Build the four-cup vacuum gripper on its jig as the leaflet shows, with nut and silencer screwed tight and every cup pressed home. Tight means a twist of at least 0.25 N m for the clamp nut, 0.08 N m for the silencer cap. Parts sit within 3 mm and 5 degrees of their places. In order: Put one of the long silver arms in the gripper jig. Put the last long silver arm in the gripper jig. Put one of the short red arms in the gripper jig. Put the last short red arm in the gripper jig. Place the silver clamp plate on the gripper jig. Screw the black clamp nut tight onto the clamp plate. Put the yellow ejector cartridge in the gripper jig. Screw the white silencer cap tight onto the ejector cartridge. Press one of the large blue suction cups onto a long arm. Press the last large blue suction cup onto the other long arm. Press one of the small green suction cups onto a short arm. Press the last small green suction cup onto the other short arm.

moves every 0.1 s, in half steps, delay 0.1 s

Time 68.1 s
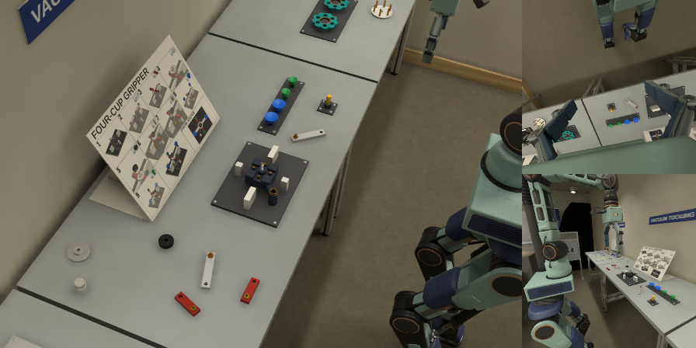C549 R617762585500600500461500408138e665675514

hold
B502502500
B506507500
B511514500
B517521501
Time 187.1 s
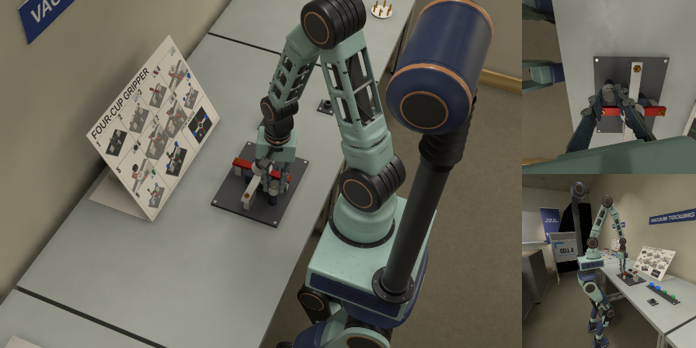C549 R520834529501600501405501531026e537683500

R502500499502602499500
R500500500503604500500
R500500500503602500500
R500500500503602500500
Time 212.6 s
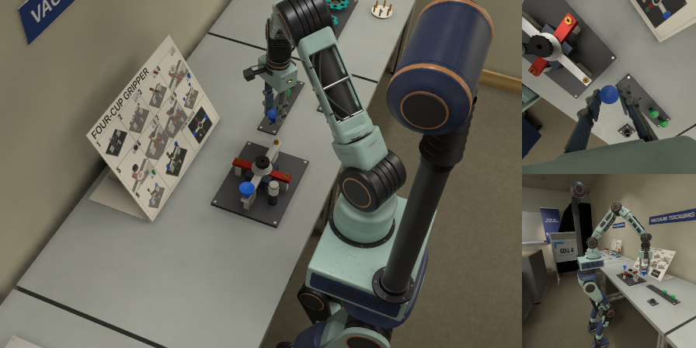C549 R521822578500600501437499578036e528693514

R503510448497496500500
R502520475497498500500
R501518492
hold
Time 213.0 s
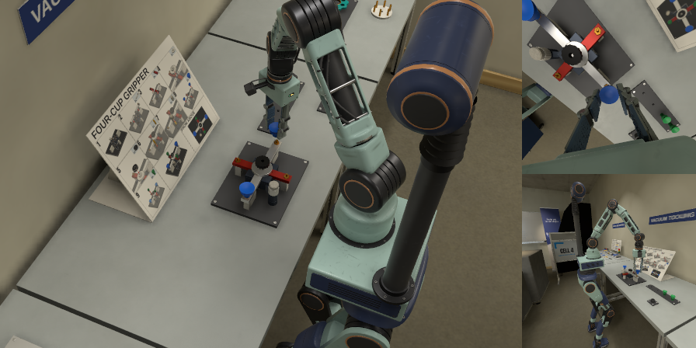C549 R521825571500600500436500577036e529691511

hold
hold
R503506497
R507510496501500502500
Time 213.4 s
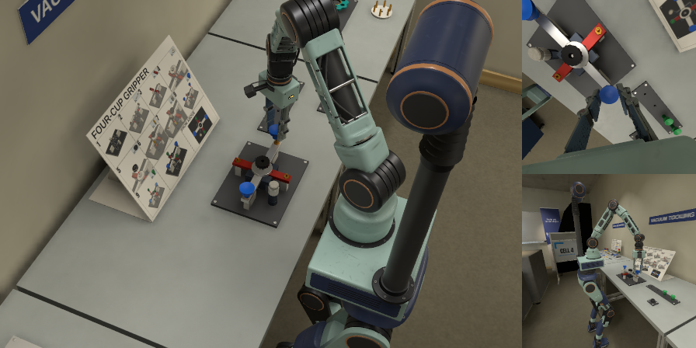C549 R521826570500600500436500577036e529691511

R506514498
R502514499
R500516500
R500518500
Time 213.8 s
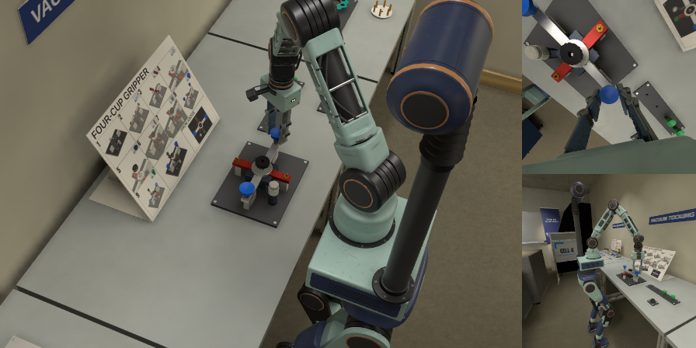C549 R522828570500600500436500577036e528692513

R500520500
R500520500
hold
hold
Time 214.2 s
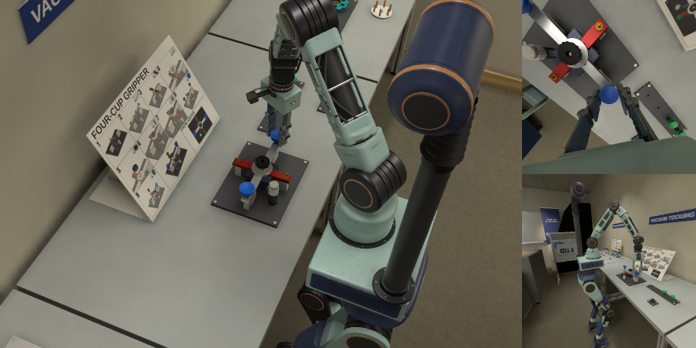C549 R522830570499600501436499576036e528693514

R497514500
R497508500
R497500500
R498496501
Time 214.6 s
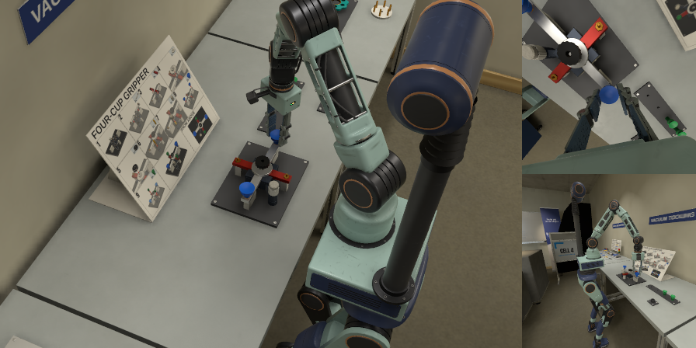C549 R522830570499600501436499577036e528692513

R498494501
hold
hold
R498494501500500500517
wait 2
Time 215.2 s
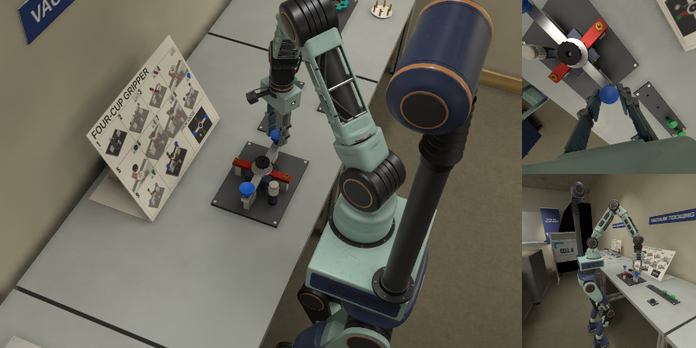C549 R522829570499600502436498577044e529692513

hold
hold
R502498499
R500490500
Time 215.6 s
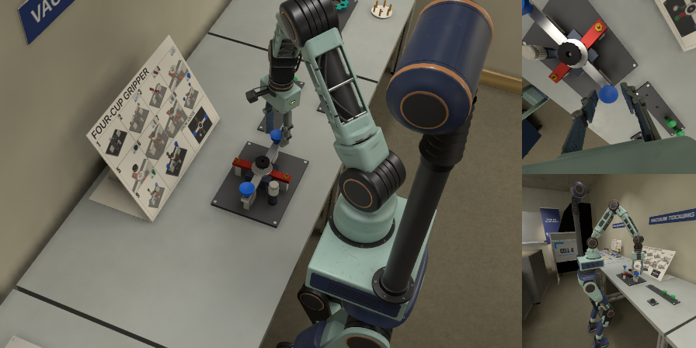C549 R522829570499600501436499577053e529692513

R500474500
R501452510
R502432527500498500500
R506436553
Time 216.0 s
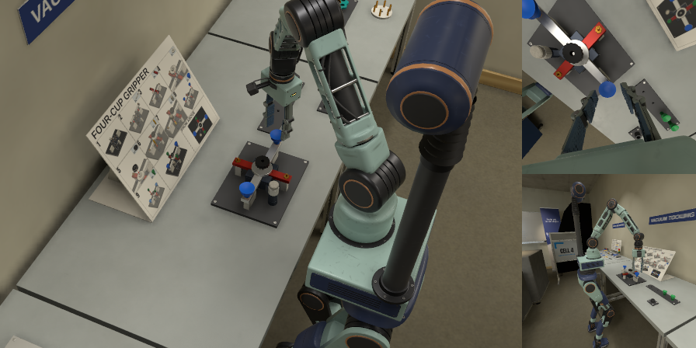C549 R522819573499600501435498576053e532688509

R512462582499496498500
R513492602
R513516607499496498500
R514530606500496500500
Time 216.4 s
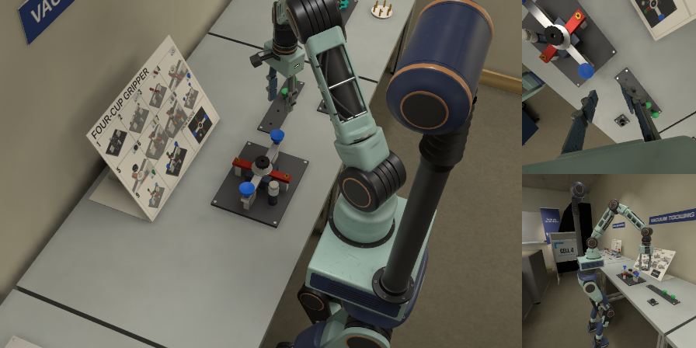C549 R525815593500600500433500574053e530696520

R515536603500496500500
R515538603501496502500
R512542603501496502500
R512548597503496500500
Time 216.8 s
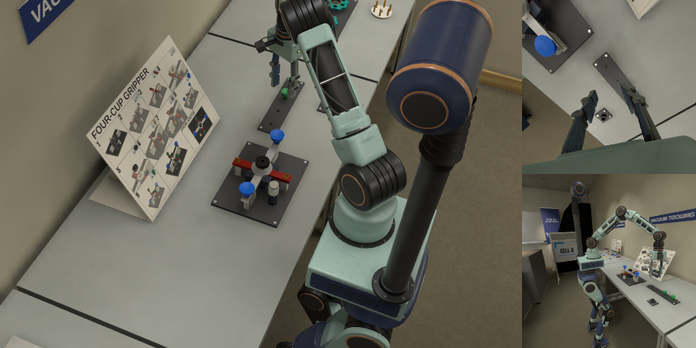C549 R528823615500600499431501572053e530712539

R510554589503496500500
R507552567
R507546542504498502500
R503532519
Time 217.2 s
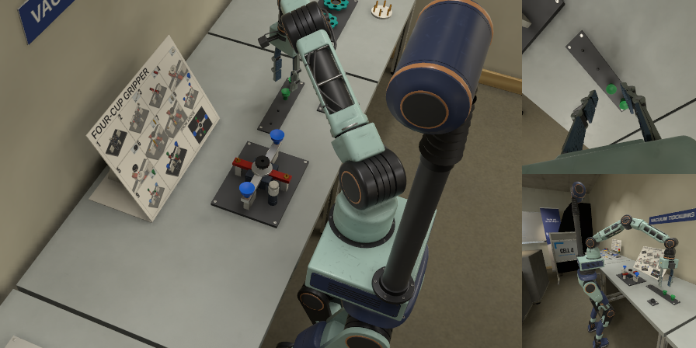C549 R531833630501600499429501571053e532728550

R500514506
hold
R498500501500500500500
R500500500
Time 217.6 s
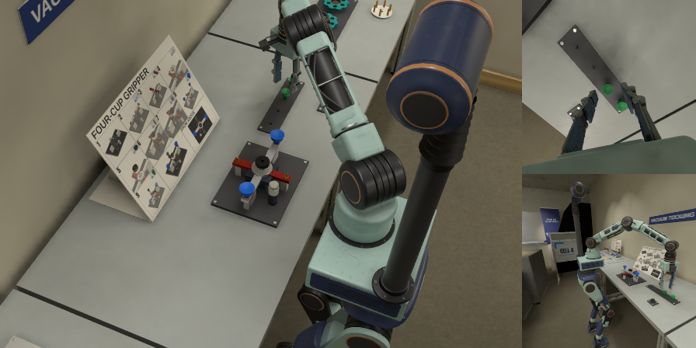C549 R530835631500600500429500570053e532729551

hold
R503506500
R506516500
R507528499
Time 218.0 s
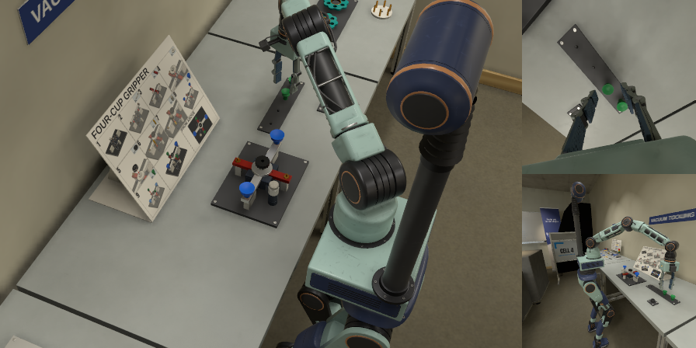C549 R531837631500600500429500570053e532730551

R504536499
R503536500
R501530502
R500520500
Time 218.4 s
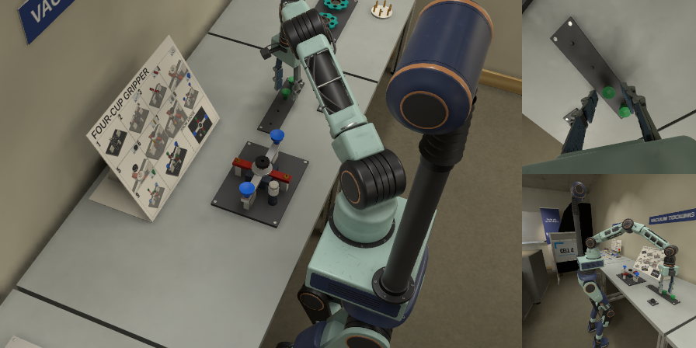C549 R532844631500600500429500571053e533734553

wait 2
R500500500
hold
R500500500500500500460
R500500500500500500460
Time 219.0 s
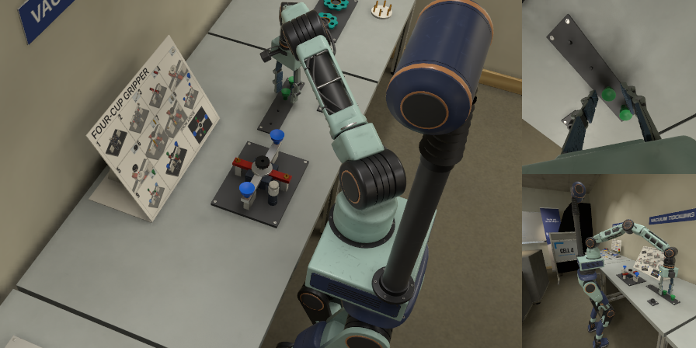C549 R532845631500600500429500570053e533734553

R500500500500500500460
R500500500500500500460
R500500500500500500471
hold
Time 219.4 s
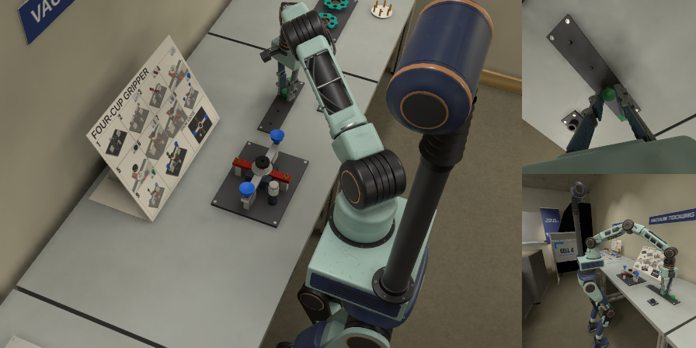C549 R532845631500600500429500571023e533734553

hold
hold
R500492500
R499476498
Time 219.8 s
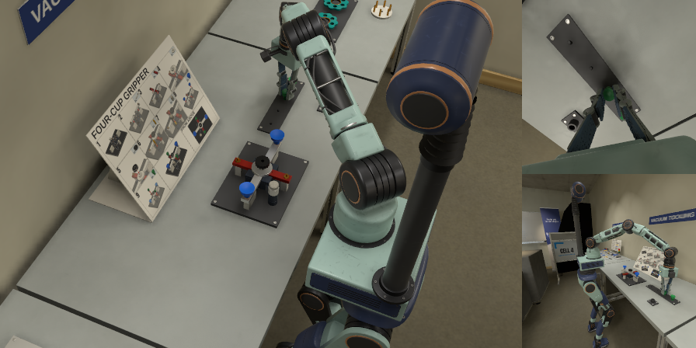C549 R532845631500600500429500571021e533734553

R494456487
R484444466
R475442443
R466452424500502500500
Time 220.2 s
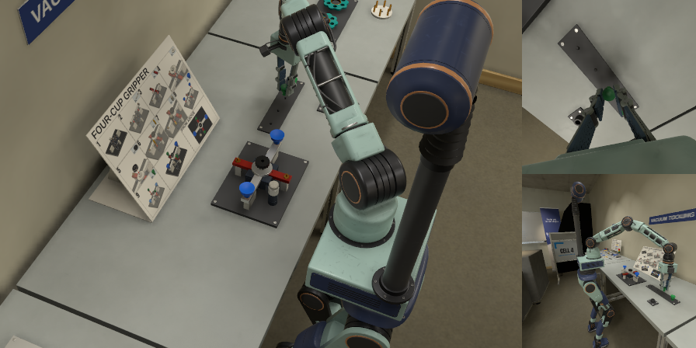C549 R529835626500600500429500570023e530722546

R462466412
R459474406499502498500
R458480404
R456480406497502500500
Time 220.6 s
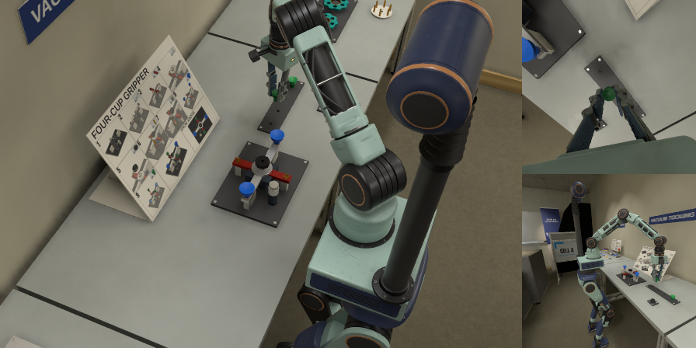C549 R521828607500600501430499572023e525707531

R458482407497502500500
R459482406497502500500
R459482406497502500500
R458482407499502498500
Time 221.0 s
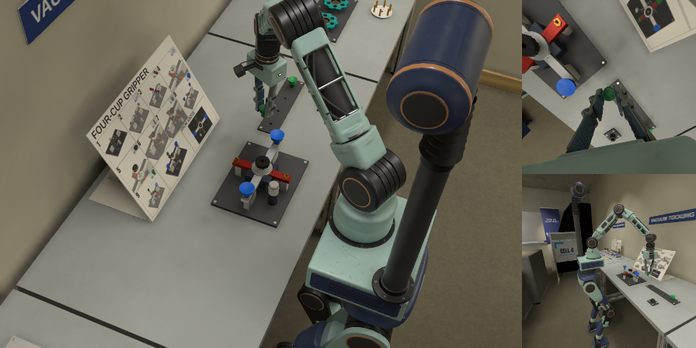C549 R510824584500600501431499573024e523697517

R458484407499502498500
R456486406
R459492409498502501500
R461502415
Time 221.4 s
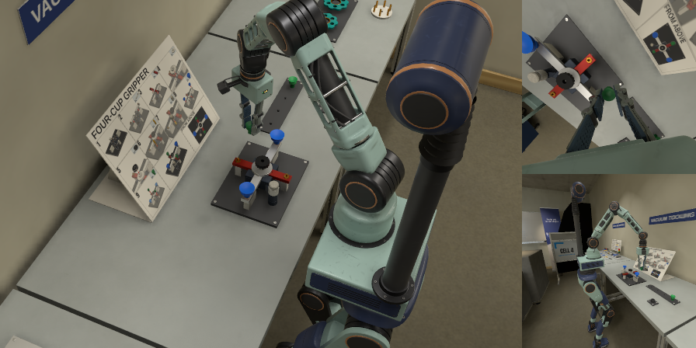C549 R501821563500600501432499574024e523691503

R470514434
R482524460499502498500
R492524481
hold
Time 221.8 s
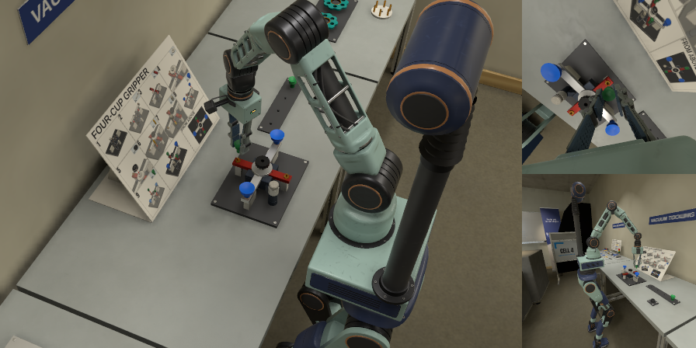C549 R496825553501600500433500574024e521691499

hold
hold
R500500500
R500504500
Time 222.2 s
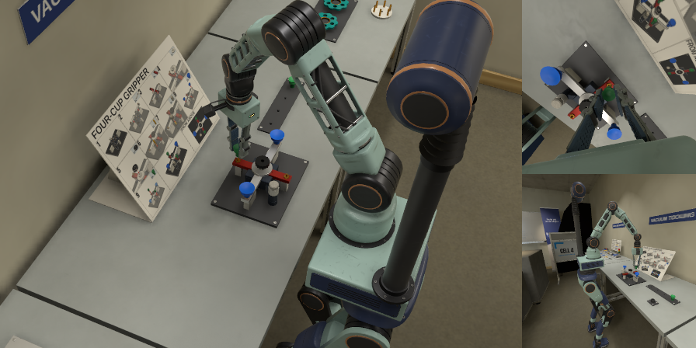C549 R496825553500600500433500574024e521691499

R501510502500500503500
R501516502
R500516500
R500516500
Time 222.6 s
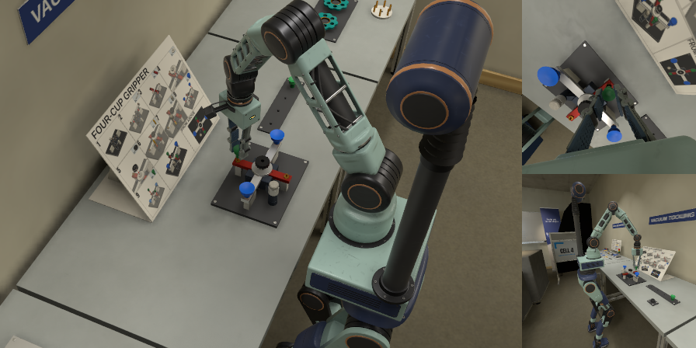C549 R497828553499600500433500575024e520692501

R500516500
R500518500
R500518500
R500518500
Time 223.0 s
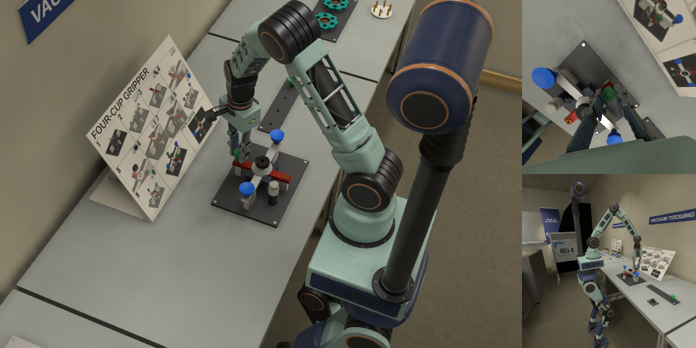C549 R496830553499600500433499575024e519693502

R500518500
hold
hold
R500506500
R502498499
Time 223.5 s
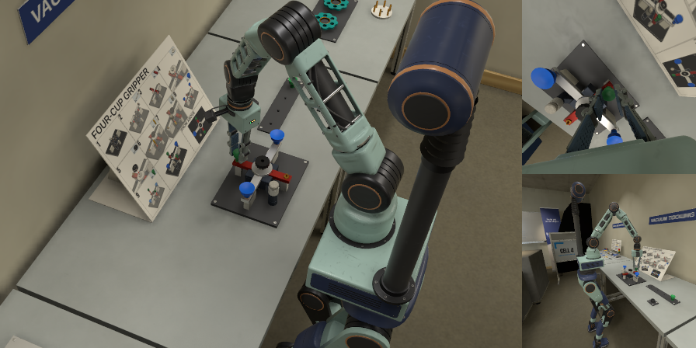C549 R496830553499600500433499574024e519693502

R502496499
hold
hold
R500496500500500500526
R500494500
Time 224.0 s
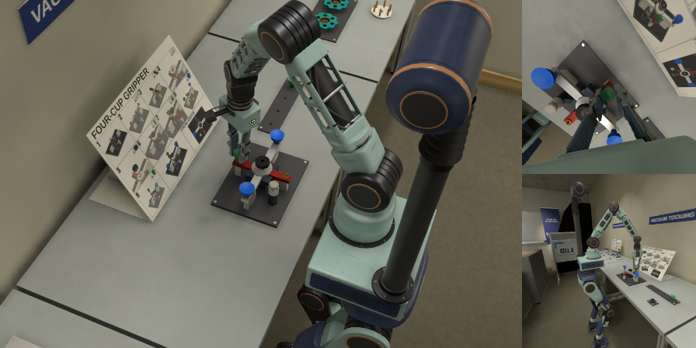C549 R496830553499600500433499574024e519693502

hold
hold
hold
hold
